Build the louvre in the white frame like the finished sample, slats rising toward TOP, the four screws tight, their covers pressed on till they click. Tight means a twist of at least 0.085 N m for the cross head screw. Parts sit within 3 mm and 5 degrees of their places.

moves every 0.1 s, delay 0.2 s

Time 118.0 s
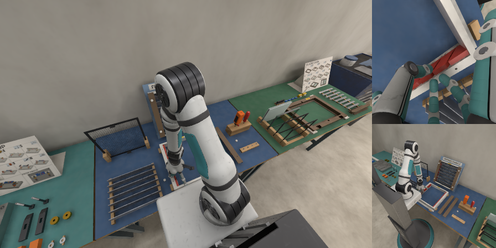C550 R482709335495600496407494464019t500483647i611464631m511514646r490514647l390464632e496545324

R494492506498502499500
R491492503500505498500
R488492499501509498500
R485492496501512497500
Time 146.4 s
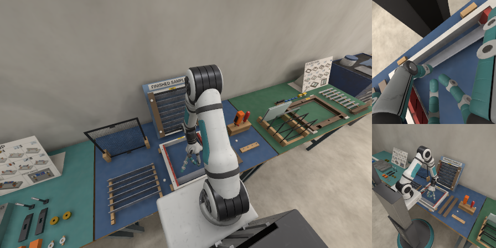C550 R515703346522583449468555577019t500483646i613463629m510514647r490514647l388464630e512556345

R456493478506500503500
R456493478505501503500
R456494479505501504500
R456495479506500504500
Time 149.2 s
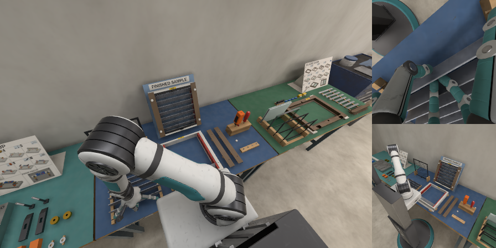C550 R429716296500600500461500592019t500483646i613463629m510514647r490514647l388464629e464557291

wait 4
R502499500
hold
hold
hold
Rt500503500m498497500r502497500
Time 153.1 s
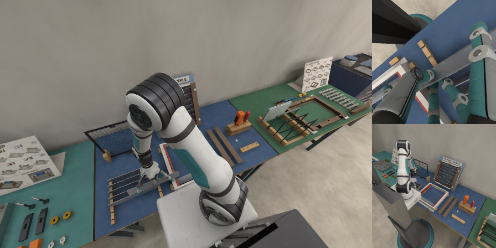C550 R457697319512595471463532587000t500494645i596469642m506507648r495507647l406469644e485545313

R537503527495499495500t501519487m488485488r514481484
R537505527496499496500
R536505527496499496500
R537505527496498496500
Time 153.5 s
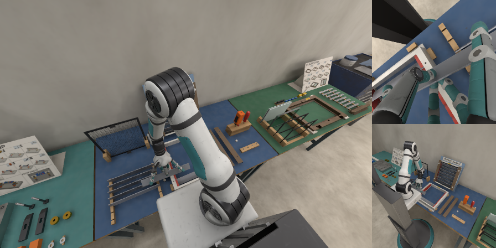C550 R472698331518590459465544583000t500494645i596469642m506507648r495507648l406469644e490549325

R536505527497498496500
R536504527497499496500
R535504528497499496500
R535504528496499496500t501519486m488486488r514480483
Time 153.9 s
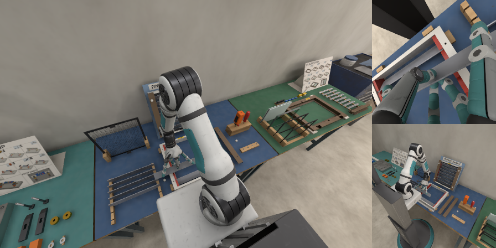C550 R488700342522586454466551579000t500494645i596469642m506507648r495507648l406469644e496553335

R532505525497499496500
R527506519498499497500
R520507512499499498500
R513508506
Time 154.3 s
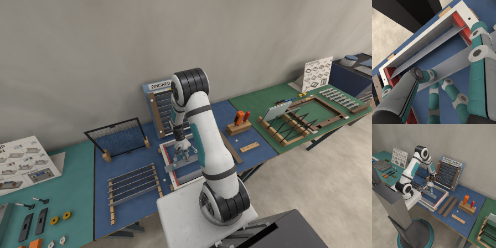C550 R502702353526582449468557576000t500494645i596469642m506507648r495507647l406469644e503559344

R508508503t501519486m488487489
R504507501
R502505499
R502503499
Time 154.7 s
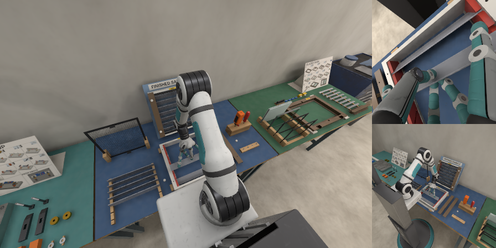C550 R508705357528581448469559575000t500494645i596469642m506507648r495507647l406469644e506563348

R502502499
hold
hold
Rt501519486m489487490r515479482
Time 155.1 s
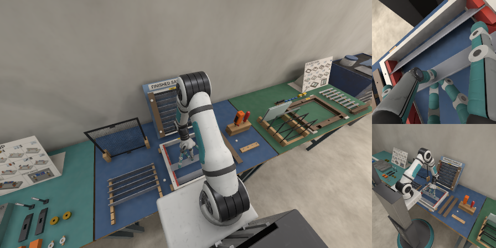C550 R509707357528581448469559575000t500495645i596469642m506507648r495507648l406469644e506564349

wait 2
R501499499499500500500
Rt501519486
R501499499498500501500t501519486m489488490
R502499498498500501500t501519486
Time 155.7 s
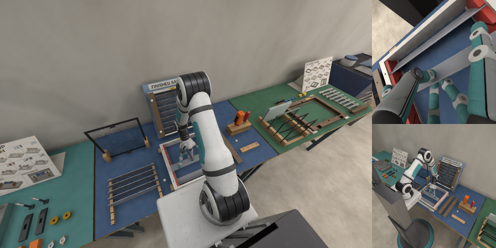C550 R509708357528581448469559574000t500495645i596469642m506507648r495507647l406469644e505564349

R502500498498500501500t501519486
R502501498t501519486
R502501499t502519486r515479481
R502500499t502519486
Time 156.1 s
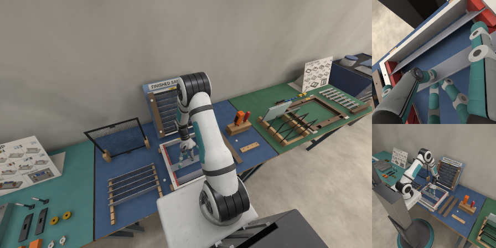C550 R509708356527579446468561573000t500495645i596469642m506508648r495507647l406469644e506565350

Rt502519486m489488491
Rt502519486
Rt502519486
Rt502519486
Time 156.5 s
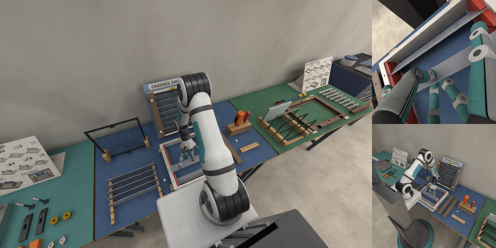C550 R509708356527579445468561573000t500495645i596469642m507508648r495507647l406469644e506566350

Rt502519486
Rt502519486
Rt502519486
Rt502519486m489489491
Rt502519486r516478481
R501500499500500501500t502519486
Rt502519486
R502500498500501502500t502519486
R502501498500501502500t502519486r516478480
R502501497500501502500t502519486
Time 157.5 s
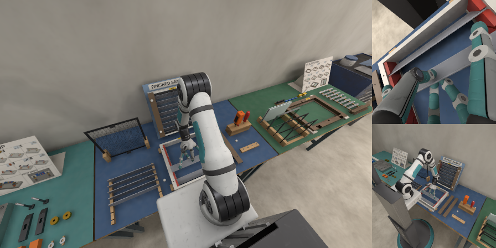C550 R509708356527580446468561573000t500495645i596469642m507508648r495507647l406469644e506566350

R502502497t502519486
R502503497t502519486
R503503496t502519486
R503503495t502519486
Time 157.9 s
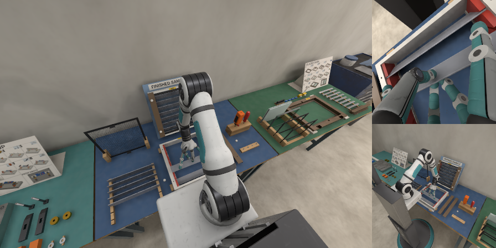C550 R509709355524580445467560573000t500495645i596469642m507508648r495507647l406469644e507566351

R503503494t502519486
R503504495t502519486m489490492
R503504495t503519486
R503503496t503519486
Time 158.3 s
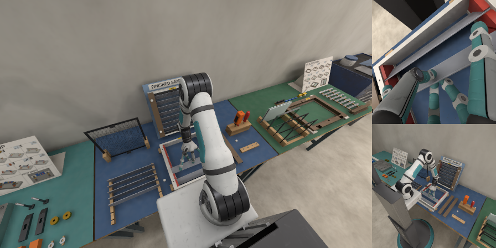C550 R510711353524580445467560573000t500495645i596469642m507508648r495507647l406469644e507566351

R503502496t502518487m486482484r513479483
R502501497t502518487
Rt502518487m485483485r514479482
Rt502519487m486484486
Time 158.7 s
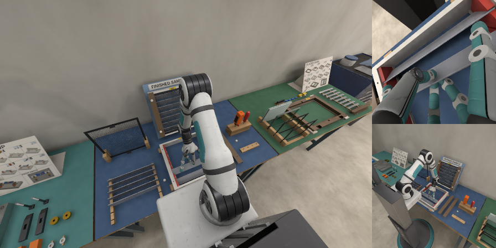C550 R511713352524580445467560573000t500495645i596469642m506508648r495507647l406469644e507567352

Rt502519487
Rt502519487
Rt502519487
Rt502519487r515478482
Rt502519487
Rt502519487
Rt502518486
Rt502518486r514478481
Rt502518486
R501500498t502518487
R501502497500500499500t502518487
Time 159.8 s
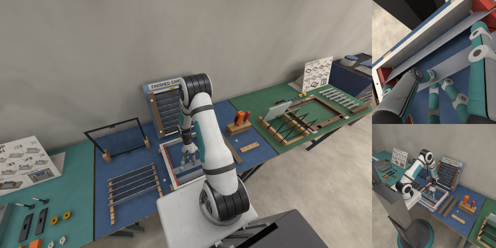C550 R511713351524580445467560573000t500494645i596469642m506507648r495507648l406469644e507567352

R501503495500499499500t502518487
R501503495t502518487m485484485
R502501496t502518487
R502500497t502518487
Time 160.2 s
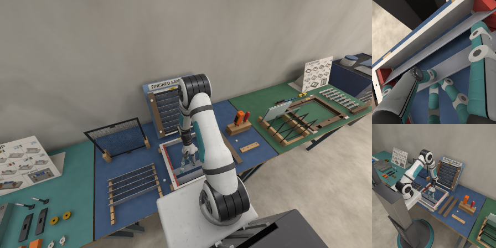C550 R511714350525580445467560573000t500494645i596469642m506507648r495507647l406469644e507568352

R501499498t502518487
Rt502518487
Rt502518487
Rt502518487
Rt502518487
Rt501509494m492491493r507488491l497499498
Rt500499500m500499500r500499500l499500500
Rm500501500r500501500
R501499499
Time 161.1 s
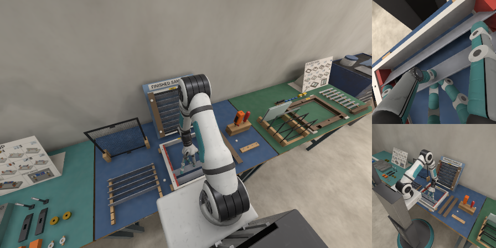C550 R512715349525580446467560573000t500494645i596469642m506507648r495507648l406469644e507568352

Rt500500499m500500499r500500499
Rt500499500i501500499m500500499r499500499
Rt500494500i504499497m502503498r497503498l496499497
Rt500490501i509497493m503505498r495506498l490497493
Ri511496492m503505498r495506498l487496491
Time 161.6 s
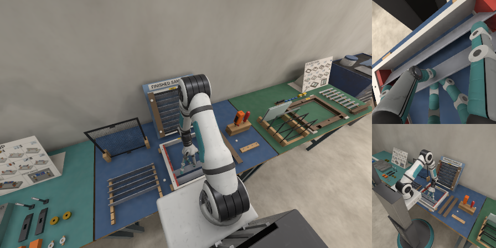C550 R512715349525580445467560573006t500492645i596469642m508510649r493510648l405469643e506568352

Rt500495501i512496491m502503499r497504499l487496490
Ri509497493r500501501l493498494
Ri506498495m500500501
Rr501499501l496499496
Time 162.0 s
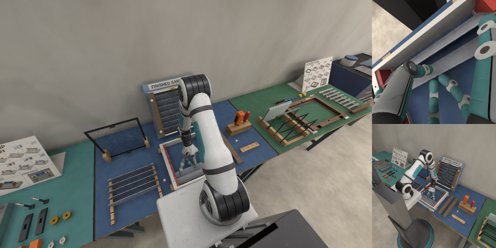C550 R512715350525580445467560573020t500483646i607465635m510514646r489515646l394465635e506568352

Rl496499497
hold
hold
R500495501l497499497
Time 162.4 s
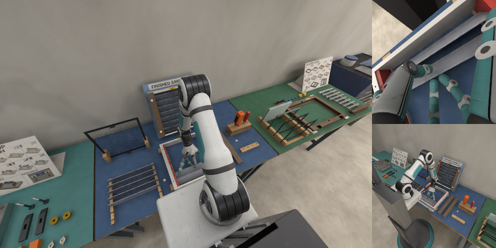C550 R512715350525580445467560573020t500483646i612464630m510515647r490515647l391465633e506568352

R498490502
R494485502501500500500l498499498
R489483500
R480483494503500501500
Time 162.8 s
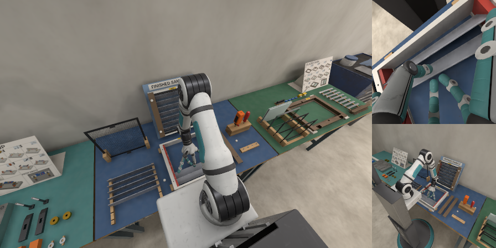C550 R511712350525580446467560573019t500483646i612464630m510514647r490514647l388464630e507567351

R471485487505501502500
R463486481507501503500
R459487477507501504500
R458488475507501504500
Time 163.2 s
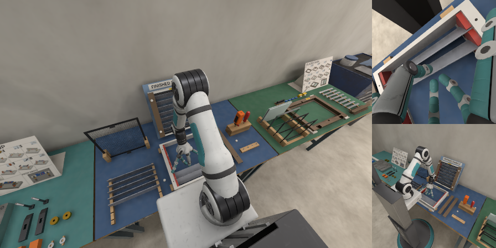C550 R500706347523584450467555577019t500483646i612464630m510514647r490514647l387463629e503560344

R459489475507501505500
R459489475508501505500
R459490476508501504500
R460493476508501504500
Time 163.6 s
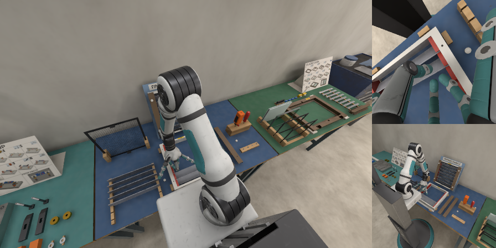C550 R482701337518590460464544582019t500483646i612464630m510514647r490514647l387463629e495552332

R461497475508501505500
R462500475508501505500
R462502475508500505500
R462504475509500505500
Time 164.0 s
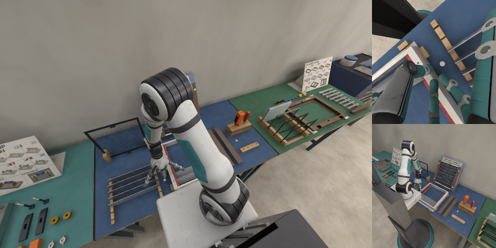C550 R464699327513595472463531587019t500483646i612464630m510514647r490514647l387463629e488547319

R463505475509500505500
R463504475509501505500
R463504475509501504500
R463504476508500504500
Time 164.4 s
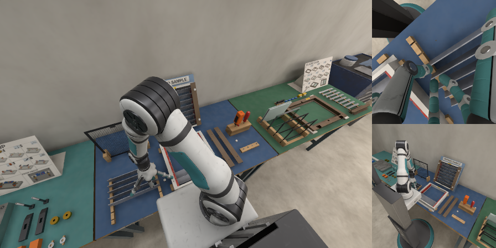C550 R448701317507599485462517591019t500483646i612464630m510514647r490514647l387463629e481546309

R465505477508500504500
R471508481506500504500
R478511486504500503500
R486514492503500502500
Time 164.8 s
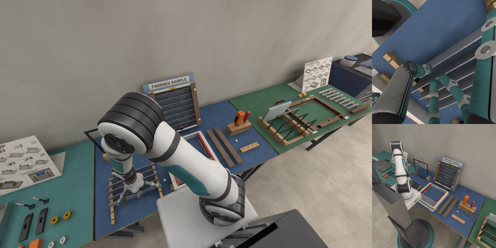C550 R432704308502600497461504592019t500483646i612464630m510514647r490514647l387463629e474548298

R493516495
R497515498
R499512499
R500510499
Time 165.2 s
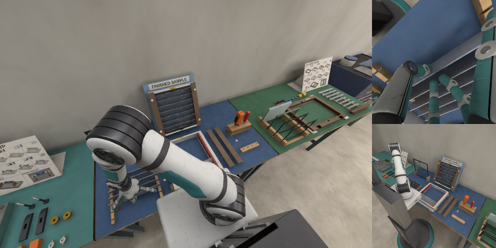C550 R426710304501600501462500592019t500483646i612464630m510514647r490514647l387463629e468554295

R501509500
R501507500
R501505500
R501503499
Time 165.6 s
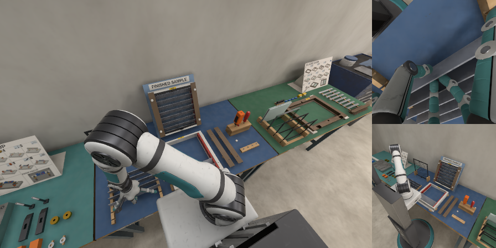C550 R426715304500600500462500592019t500483646i612464630m510514647r490514647l387463629e464558296

hold
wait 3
Rt500501501m499498500r501498500
Rt500505501m497495500r503495500
Rt500505500
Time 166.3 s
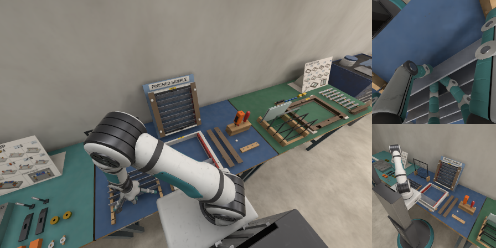C550 R425716304500600500461500592019t500483646i612464630m510514647r490514647l387463629e463559296

Rt500506499m496495499r504495499
Rt500506499m496495499r504495499
Rt500505500m496495500r504495500
Rt500505500m496495501
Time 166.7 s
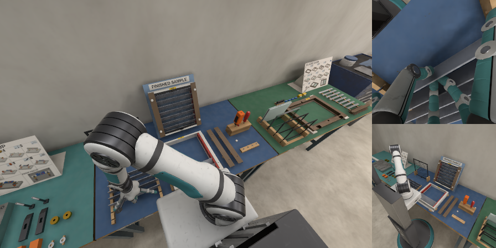C550 R425716304500600500461500592009t500488647i612464630m508510647r492510647l387463629e463559296

Rt500502500m498498499r502499499
Rt500508495i499500500m494493494r506493494l502501502
Rt500515489i497501503m490487488r510487489l505501504
Rt500520485i494502505m487483485r513483486l506502505
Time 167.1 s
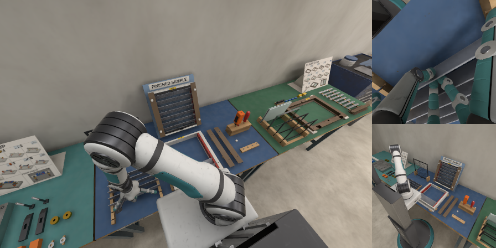C550 R425716304500600500462500592003t500492647i612464630m506508649r493508649l387463629e463559296

Ri494502505l506502505
Ri494502505l506502505
Ri494502505l506502505
Ri495502504l506502504
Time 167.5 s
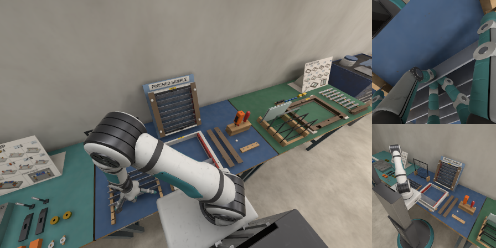C550 R425716304500600500462500592000t500493646i606465635m506507647r494507647l393465634e463559296

R501498500i497501502l506502504
R502495500r513484487l506502504
R502492499l507502504
R502488499l507502504
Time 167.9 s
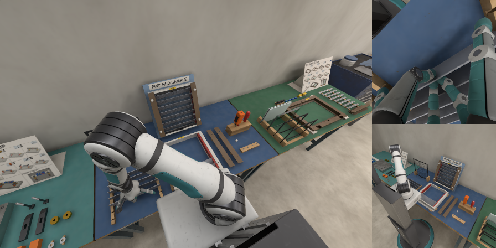C550 R425716304500600501461500592000t500493646i600467640m506507647r494507647l400467639e463559296

R501484500
R502479500l504502502
R504476501
R509475505498500500500m487485487l503501501
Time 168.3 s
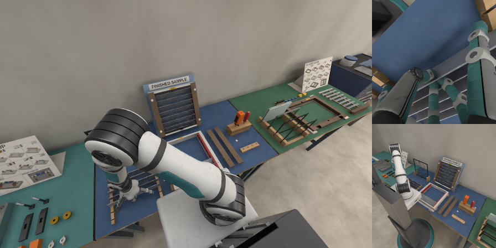C550 R426712304500600501461500592000t500493645i597468642m506507647r494507647l407470643e466555295

R514477511496500499500
R522482519493500497500
R529489526491500495500
R534494531489500495500
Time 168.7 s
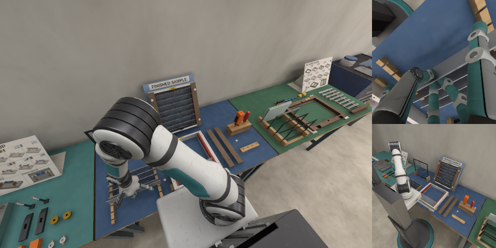C550 R429702307500600498461502592000t500494645i597468642m506507647r494507647l410471645e474548296

R538496533488500495500
R540496534487500495500
R539496534488500494500
R538497532489499494500
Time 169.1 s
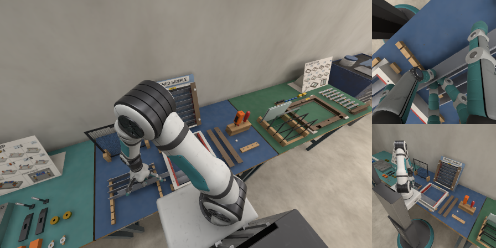C550 R443699319507598482462519591000t500494645i597468642m506507647r494507647l411471645e480547308

R537499530490499495500
R537501529492500495500
R537502529494500495500
R537502528495499496500
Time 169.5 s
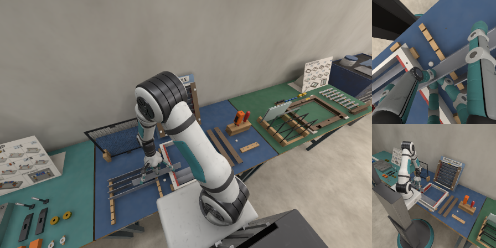C550 R459698332514593465464538585000t500494645i597468642m506507647r494507647l411471645e486550321

R536503527496499496500
R536504527497499496500
R536504527496499496500
R536504527496499496500
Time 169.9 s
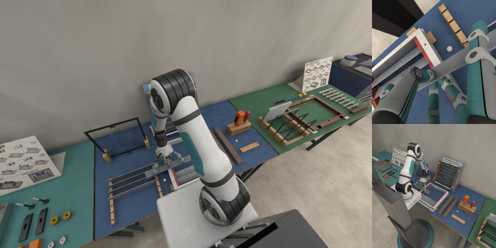C550 R474699344519588457466547581000t500494645i597468642m506507647r494507647l411471645e491554332

R536504526496499496500
R535504526497499497500m488485488r513484486
R533504525497499497500
R528505521497499497500
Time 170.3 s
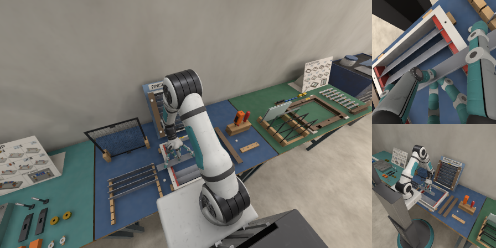C550 R489701355524584452468554578000t500494645i597468642m506507647r494507647l411471645e498559341

R523507517498499497500
R517508510
R511508504
R506507501
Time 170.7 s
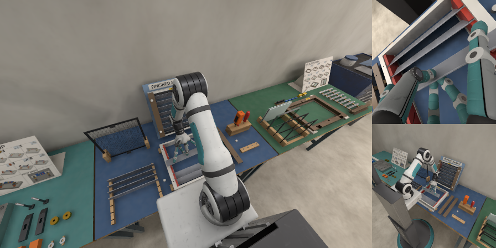C550 R501703365528581448469559575000t500494645i597468642m506507647r495507647l411471645e503565348

R503507500
R502505499
R502503499
hold
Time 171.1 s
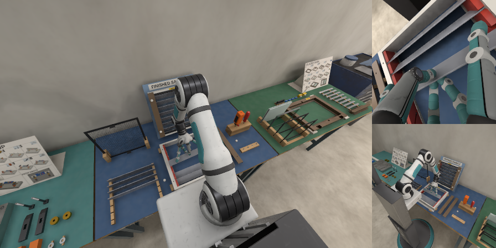C550 R504707366528581448469559575000t500494645i597468642m506507647r495507647l411471645e504568351

hold
hold
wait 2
R501499500499500500500
R501499500498501500500
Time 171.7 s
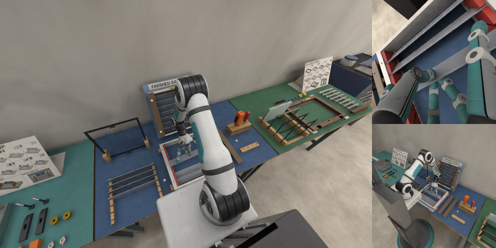C550 R505708366529581448469559575000t500494645i597468642m506507647r495507647l411471645e504568351

R501499500498501500500
R500499500497501499500
R500499500496501499500
R501500501496501499500
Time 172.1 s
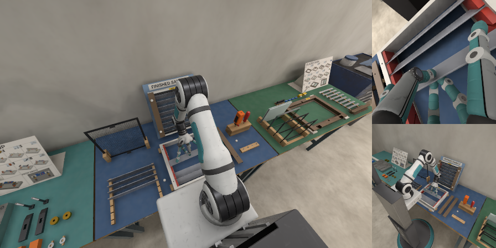C550 R505708366528579446470561574000t500494645i597468642m506507647r495507647l411471645e504569352

R501499501497501499500m487486488r514483485
R501500500497501499500
R501500499
R502500498498500500500
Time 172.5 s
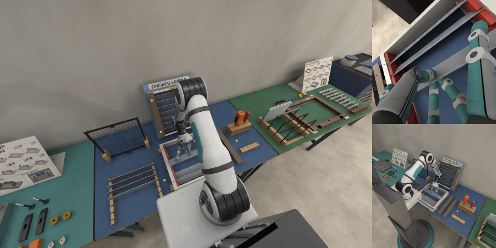C550 R504708366529576441472565571000t500494645i597468642m506507647r495507647l411471645e504572354

R502500498
hold
hold
hold
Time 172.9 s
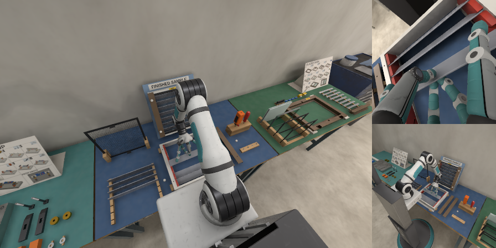C550 R505708366529574440473567569000t500494645i597468642m506507647r495507647l411471645e504574354

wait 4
R501500499
R501500499500500501500
R501500498
R501500498
R501501498
R502502498t501519487m488487489
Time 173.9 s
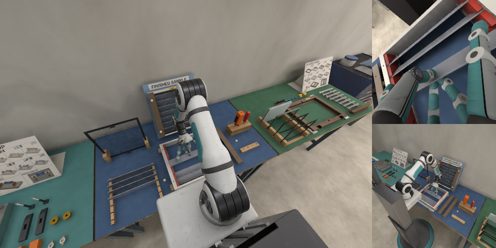C550 R505709366528574440472567569000t500494645i597468642m506507647r495507647l411471645e504574355

R502502497
R502502496
R502502496
R502503496
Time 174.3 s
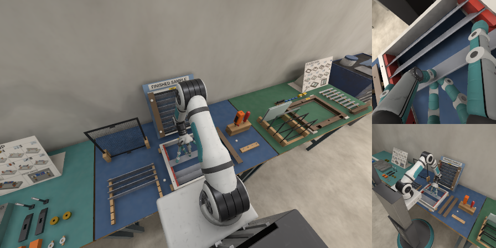C550 R505710365528574440472567569000t500494645i598468642m506507647r495507647l411471645e504574355

R502503496
R502502497
R502501497
R502500498
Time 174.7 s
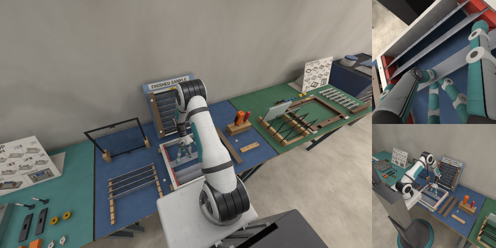C550 R505711363528574439472567569000t500494645i598468642m506507647r495507647l411471645e504575355

hold
hold
hold
R501500499500501501500
R502501497
